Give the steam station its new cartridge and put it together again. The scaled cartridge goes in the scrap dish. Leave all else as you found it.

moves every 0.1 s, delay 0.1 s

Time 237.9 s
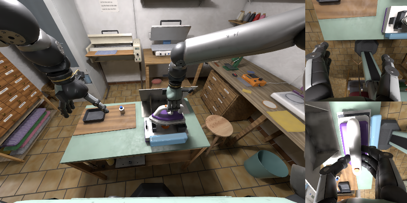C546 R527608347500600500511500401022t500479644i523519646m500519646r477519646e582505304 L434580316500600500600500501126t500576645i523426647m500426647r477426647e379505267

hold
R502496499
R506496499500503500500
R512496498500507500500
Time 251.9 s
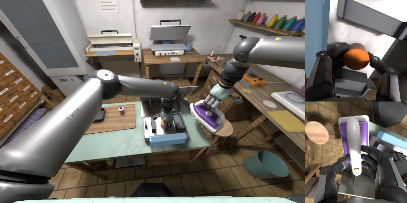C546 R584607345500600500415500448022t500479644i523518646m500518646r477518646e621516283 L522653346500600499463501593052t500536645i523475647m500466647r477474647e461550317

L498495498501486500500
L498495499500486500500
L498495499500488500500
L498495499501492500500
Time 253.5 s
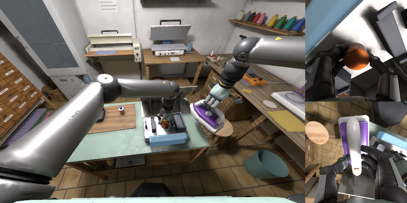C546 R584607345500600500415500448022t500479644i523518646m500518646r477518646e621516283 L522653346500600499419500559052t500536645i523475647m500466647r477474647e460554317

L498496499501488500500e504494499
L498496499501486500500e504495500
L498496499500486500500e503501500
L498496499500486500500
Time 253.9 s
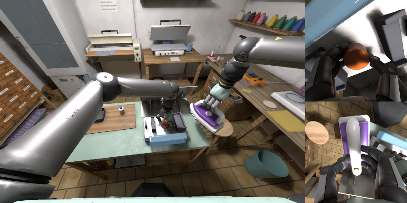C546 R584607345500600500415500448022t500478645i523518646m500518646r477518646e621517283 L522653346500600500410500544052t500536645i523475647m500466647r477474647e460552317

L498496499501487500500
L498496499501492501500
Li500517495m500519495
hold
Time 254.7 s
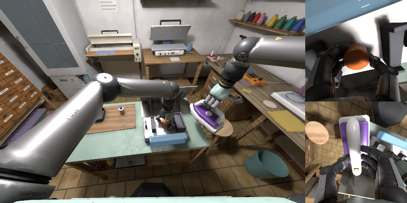C546 R584606345500600500415500448022t500478645i523518646m500518646r477518646e621516283 L522653346500600499403500525052t500535645i523475647m500466647r477474647e460553317

L497496499501486501500e504500499
L497496499500486500500
L497496499500487500500
L497496499500492501500
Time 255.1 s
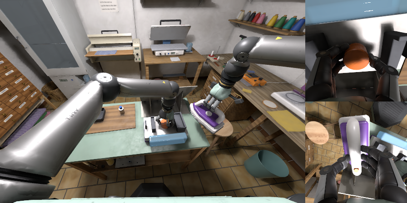C546 R584606345500600500415500448022t500478645i523518646m500518646r477518646e621516283 L522652346500600499400501505052t500536645i523475647m500466646r477474647e459553317

L497496499501497501500
hold
hold
L497496499500492500500e504497500
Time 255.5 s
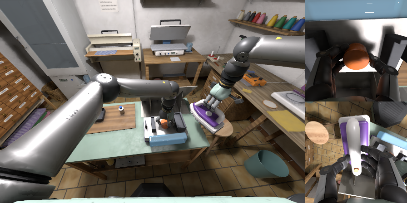C546 R584606345500600500415500448022t500478645i523518646m500518646r477518646e621516283 L522652346500600500400500500052t500536645i523475647m500466646r477474647e459553317

L497496498500484500500e504494499
L497496498500482501500
L497496498500481501500
L497495498500481501500e505499499
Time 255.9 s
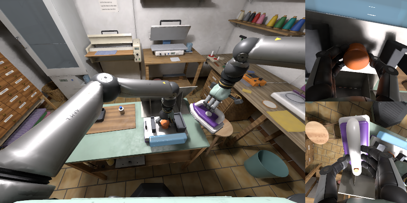C546 R584607345500600500415500448022t500478645i523518646m500518646r477518646e621516283 L522653346500600500402500478052t500536645i523475647m500466646r477474647e460553317

L497495498500481501500e506497499
L497495498501482500500e504498499
Re498499503 L497495498500481500500e503500499
L497495498500481501500e506498499
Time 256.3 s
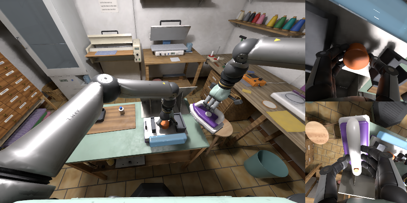C546 R584608345500600500415500448022t500478645i523518646m500518646r477518646e621517283 L522654346501600500414500449052t500536645i523475647m500466646r477474647e459554317

L497495498500482501500t500468489m500518496r500518494e505498500
L497495498500482500500e503498500
L497495498500481500500
L497495498500481501500
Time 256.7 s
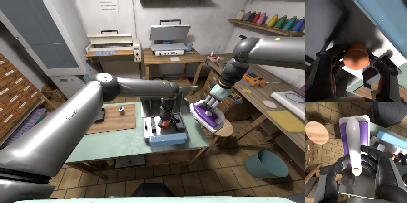C546 R584608345500600500415500448022t500478645i523518646m500518646r477518646e621518283 L522654346501600500429500430052t500535645i523475647m500466647r477474647e459554317

L497495498500481501500e505500499
L497495498500481500500e503495500
L497494498500482500500e503496500
L497495498500482501500
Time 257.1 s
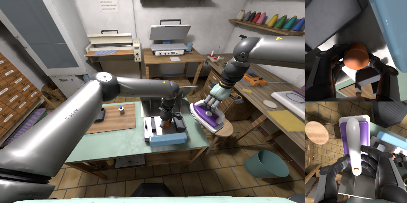C546 R584607345500600500415500448022t500478645i523518646m500518646r477518646e621516283 L522653347500600500454500411052t500535645i523475647m500466647r477474647e459552317

L497495498500481501500
L497494498500481500500
L497494498500481500500
L497494498500482500500
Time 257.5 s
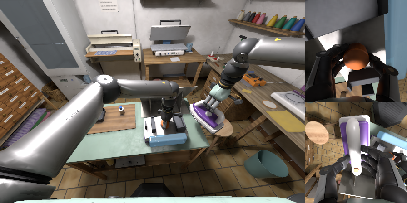C546 R584607345500600500415500448022t500478645i523518646m500518646r477518646e621517283 L522653347500600500480500402052t500535645i523475647m500466647r477474647e459555317

L497494497500483500500
L497494497499489500500
hold
hold
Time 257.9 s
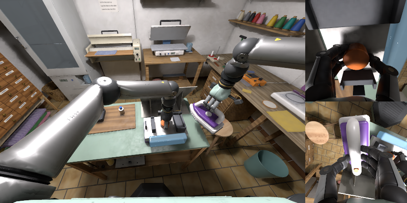C546 R584607345500600500415500448022t500478645i523518646m500518646r477518646e621517283 L522653346500600500497500400052t500535645i523475647m500466647r477474647e459557317

L497496497500500501500t500475493i500513496m500514497r500514496
L497497497t500491498i500505499m500505499r500505499
Lt500501500i500499500m500499500r500499500
hold
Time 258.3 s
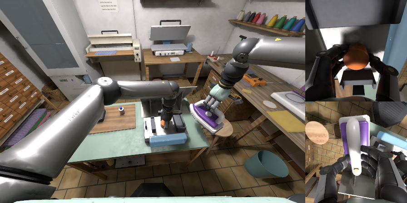C546 R584607345500600500415500448022t500478645i523518646m500518646r477518646e621517283 L522653347500600500497500400054t500536645i523473647m500465647r477473647e459557317

Lt500501500
L498498498i500500499m500499500r500499500
Rt500530486i500483493m500483493r500483493 Lt500503500i500498500m500497500r500497500
Lt500507500i500492500m500493500r500492500
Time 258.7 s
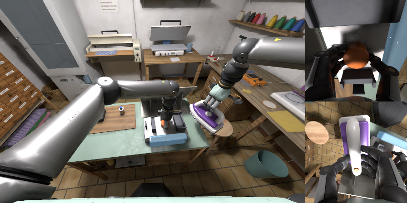C546 R584607345500600500415500448022t500478645i523518646m500518646r477518646e621517283 L522652347499600500497500400057t500538645i523471647m500464647r477472647e460556317

Lt500511500i500484499m500491500r500486500
Lt500508500i500486499m500494500
Lt500503500i500492500
Lt500499500m500501500
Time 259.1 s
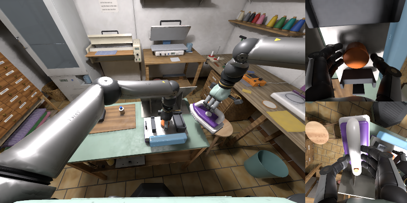C546 R584607345500600500415500448022t500478645i523518646m500518646r477518646e621517284 L522652347499600500497500400073t500547645i523457646m500456647r477459647e460556317

L499499498t500498500
hold
L499499498
hold
L499499498
hold
L499496498500503500500
L499492498500509500500
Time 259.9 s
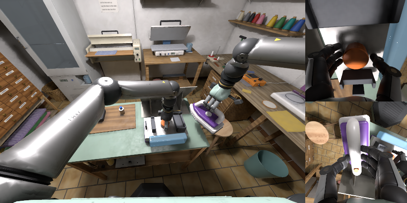C546 R584607345500600500415500448022t500478645i523518646m500518646r477518646e621517284 L523653347499600500496500400071t500545645i523457647m500457647r477458647e460557317

L499488498500514499500
L498487499500517499500
L498489499500525500500e504486499
L499494498500537500500e507484498
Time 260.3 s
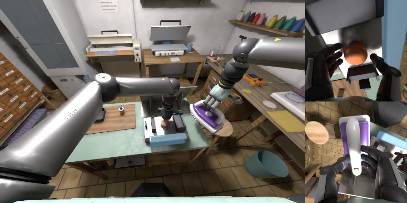C546 R584607345500600500415500448022t500478645i523518646m500518646r477518646e621517283 L523648347500600500468500405071t500545645i523457647m500457647r477458647e460551317

L500497498500546500500
L499498498500549500500
L498499498500548500500
L498499499500550500500
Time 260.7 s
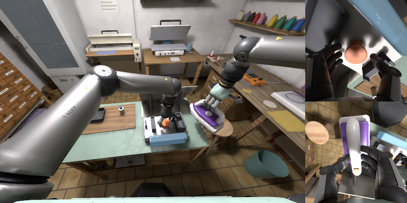C546 R584606345500600500415500448022t500478645i523518646m500518646r477518646e621516283 L523647347499600500414499449071t500545645i523457647m500457647r477458647e461545317

L499499499500550499500e509485496
L499499498500550499500
L498498498500549500500
L499499498500548500500e506496498
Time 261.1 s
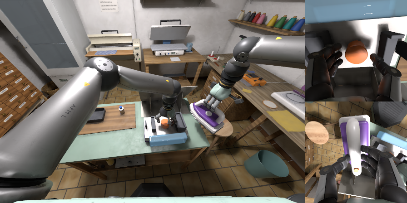C546 R584606345500600500415500448022t500478645i523518646m500518646r477518646e621516283 L523647346500600500401500513071t500545645i523457647m500457647r477458647e463539316

L499499499500548500500e503503500
L498499499500549500500e502503500
L498499499500549500500e502500499
L499498499500550500500e503501499
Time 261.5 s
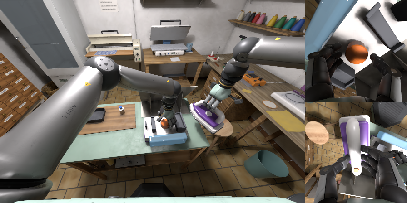C546 R584606345500600500415500448022t500478645i523518646m500518646r477518646e621516283 L523647346500600500442500581071t500545645i523457647m500457647r477458647e464538315

L499498498500550500500e502503500
L499499498500550500500e502503500
L499499498500549500500e502503500
L499499498500549500500e503504500
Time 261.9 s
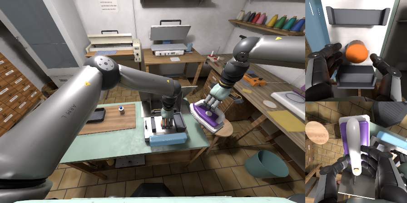C546 R584606345500600500415500448022t500478645i523518646m500518646r477518646e621516283 L523647346499600500503500600071t500545645i523457647m500457647r477458647e464538315

L498499499500550500500
L498499499500549500500e503500499
L499498498500548500500e500506501
L499499499500549499500e500505501
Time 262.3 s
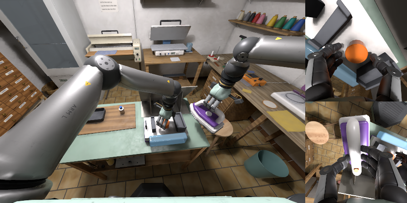C546 R584606345500600500415500448022t500478645i523518646m500518646r477518646e621516283 L523647346499600500571501571071t500545645i523457647m500457647r477458647e464537315

L499499499500549499500e503499499
L498499498500549500500e504501499
L499498498500549500500e503504500
L499498498500549500500e502503500
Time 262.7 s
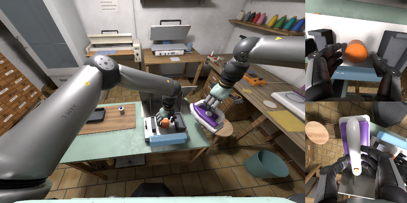C546 R584606345500600500415500448022t500478645i523518646m500518646r477518646e621516283 L523647347500600500600500496071t500545645i523457647m500457647r477458647e464538315

L498499498500549500500e501502500
L498499498500550500500e504500499
L499502499500543500500e504505500
L499508499500531500500
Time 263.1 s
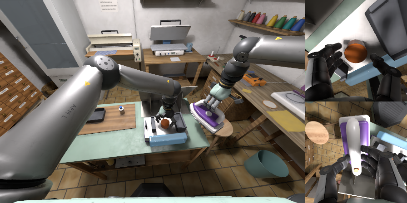C546 R584606345500600500415500448022t500478645i523518646m500518646r477518646e621516283 L523647347499600500573501432071t500545645i523457647m500457647r477458647e464538315

L499511498500519500500
L499510499500513499500
L499506499500508499500
hold
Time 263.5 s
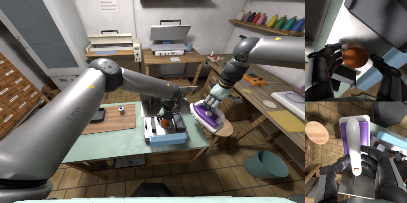C546 R584607345500600500415500448022t500478645i523518646m500518646r477518646e621517283 L522652347500600500557500418071t500545645i523457647m500457647r477458647e465540315

L498499498
L498499498
hold
Lt500497500i500503500m500503500r500503500
L498500499t500495500i500505500m500505500r500505500
Lt500495500
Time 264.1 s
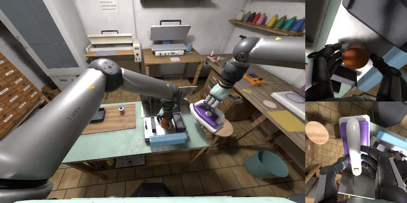C546 R584607345500600500415500448022t500478645i523518646m500518646r477518646e621517283 L522652347500600500556500417069t500544645i523458647m500458647r477459647e465540315

Lt500495500i500505500m500505500r500505500
Lt500495500i500505500m500505500r500505500
Lt500495500i500505500m500505500r500505500
Lt500495500i500505500m500505500r500505500
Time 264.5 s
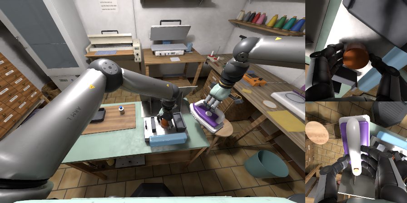C546 R584607345500600500415500448022t500478645i523518646m500518646r477518646e621517283 L522652347500600500556500417059t500540645i523463647m500463647r477464647e465540315

Lt500495500i500505500m500500499r500505500
Lt500501500i500506500r500506500
Lt500501500i500506500r500506500
Li500506500r500506500
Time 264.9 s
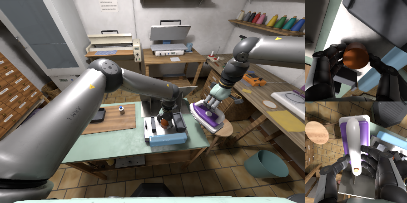C546 R584607345500600500415500448022t500478645i523518646m500518646r477518646e621517283 L522652347500600500556500417056t500537645i523469647m500463646r477469647e465540315

Li500506500m500500501r500501500
Lt500493499i500503499m500503500r500503499
L499498498500496500500t500480495i500508497m500509499r500509497
L499497498500488500500t500469490i500514495m500516497r500516495
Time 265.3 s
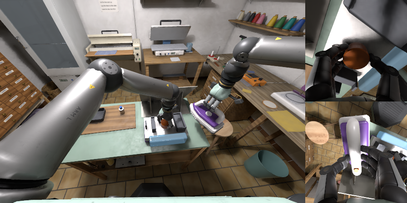C546 R584607345500600500415500448022t500478645i523518646m500518646r477518646e621517283 L522652347500600500557500418055t500537645i523472647m500464646r477472647e465540315

L499496499501483500500t500468489i500517495m500517497r500518495
L498496499501482500500t500468489i500518495m500518497r500518495
L498496499500481500500r500518495
L498496499500481500500
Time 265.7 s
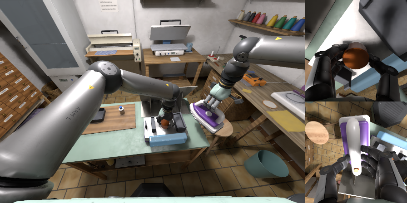C546 R584607345500600500415500448022t500478645i523518646m500518646r477518646e621516283 L522652346500600500575500434052t500535644i523473646m500465646r477473646e464542315

L498496499500481500500t500468489
L498496499500481500500
L498496499501482500500
L498496499501482500500
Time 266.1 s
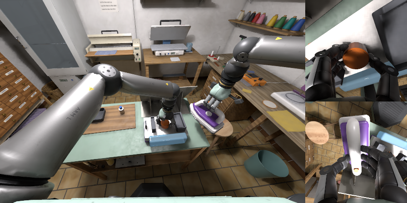C546 R584607345500600500415500448022t500478645i523518646m500518646r477518646e621516283 L522652347499600500591500458052t500535644i523473646m500465646r477474647e463545316

L498496499500482500500
L498496499500482499500
L498496499501482500500
L498496499501482500500
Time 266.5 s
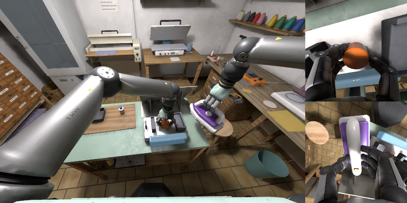C546 R584607345500600500415500448022t500478645i523518646m500518646r477518646e621516283 L522652346500600500599500484052t500535644i523473647m500465646r477474647e462547316

L498496499500481500500
L498496499500481500500
Rt500531485i500484494m500484494r500484494 L498496499500486500500
hold
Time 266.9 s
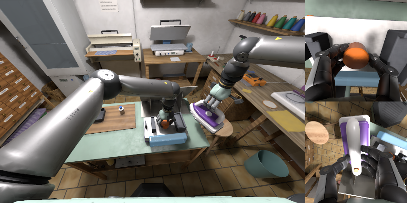C546 R584607345500600500415500448022t500478645i523518646m500518646r477518646e621516283 L522652346499600500599501511052t500535644i523473647m500465647r477474647e461549317

hold
L498496498501492500500
L497496498501484500500
L497496499500482500500
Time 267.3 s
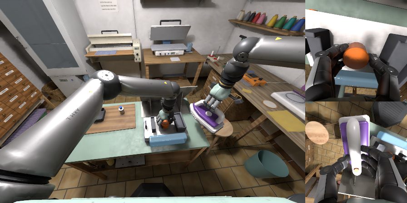C546 R584607345500600500415500448022t500479645i523518646m500518646r477518646e621516283 L522652346499600500597501525052t500535644i523473647m500465647r477474647e461551317

L497495499500481500500
L498495498501481500500
L497496498501482500500
L497496498500482500500e503499500
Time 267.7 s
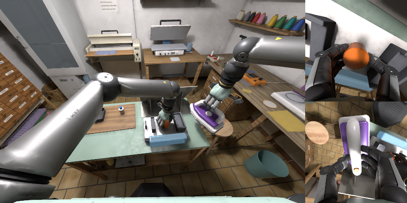C546 R584607345500600500415500448022t500479645i523518646m500518646r477518646e621516283 L522652346500600500586500551052t500535644i523473647m500465647r477474647e460553317

L497495498500482500500e504494500
L498495498500481500500
L498496498501481500500
L497496498501482500500e502499500
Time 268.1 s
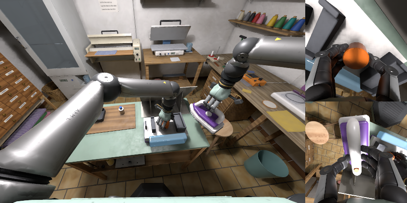C546 R584607345500600500415500448022t500479645i523518646m500518646r477518646e621517283 L522653346499600500571501571052t500535644i523473647m500465647r477474647e460552317

L497496498500482500500e504495499
L497496498500482500500
L497496498500482500500
L497496498501481500500
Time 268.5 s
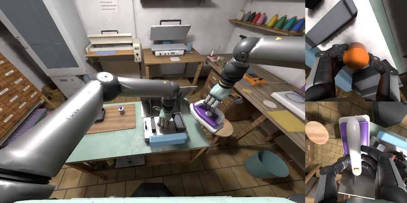C546 R584607345500600500415500448022t500479645i523518646m500518646r477518646e621516283 L522652346500600500549501587052t500535644i523473647m500465647r477474647e460552317

L497496498501482500500e502499499
L497496498500489500500
hold
hold
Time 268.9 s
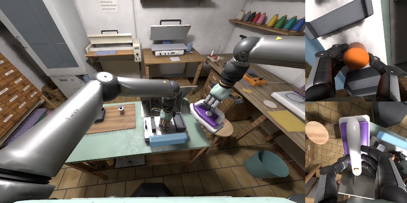C546 R584606345500600500415500448022t500479645i523518646m500518646r477518646e621516283 L522652346500600499530501595052t500535644i523473647m500465647r477474647e460552317

hold
L497495498501493500500
L497495498501485500500e502499500
L497496498500482500500e504495499
L497496497500482500500
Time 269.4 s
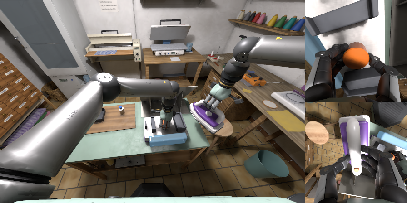C546 R584607345500600500415500448022t500479645i523518646m500518646r477518646e621517283 L522652346500600500520500598052t500535644i523473647m500465647r477474647e460553317

L497495497501481500500
L497495498500481500500e502500500
L497495497500482500500e504495499
L497495497501482501500
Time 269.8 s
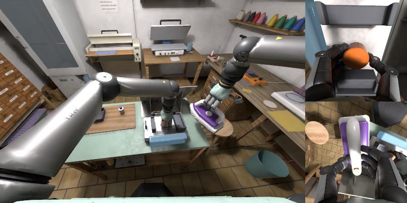C546 R584606345500600500415500448022t500479645i523518646m500518646r477518646e621516283 L522652346500600499488501599052t500535644i523473647m500465647r477474647e460551317

L497496497501481501500
L497495497500481500500
L497495497500482500500e502501500
L498495497500482500500e504496500
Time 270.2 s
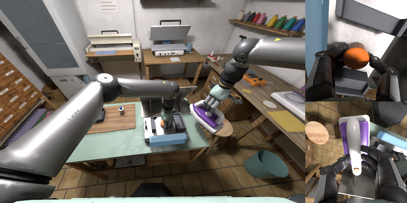C546 R584607345500600500415500448022t500479645i523518646m500518646r477518646e621517283 L522652346500600499461500592052t500535644i523473647m500465647r477474647e460553317

L498495497501482500500e503497500
L498495497501481500500e502500500
L498495497500481500500e504498500
L498495497500483500500e505496500
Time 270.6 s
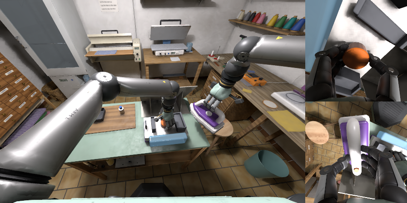C546 R584606345500600500415500448022t500479645i523518646m500518646r477518646e621516283 L522651347500600500440500580052t500535644i523473647m500465647r477474647e459552317

L498495497500489501500e506497500
Le506497499
hold
hold
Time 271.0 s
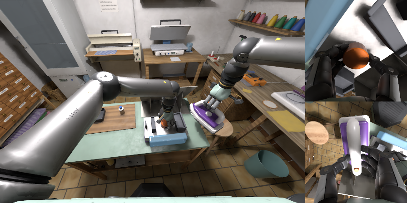C546 R584607345500600500415500448022t500479645i523518646m500518646r477518646e621516283 L522651347500600500427500569052t500535644i523473647m500465647r477473647e460551317

L498495497500493500500
L498495497501485500500
L498495497501482500500e502500499
L498495497500482500500e504496499
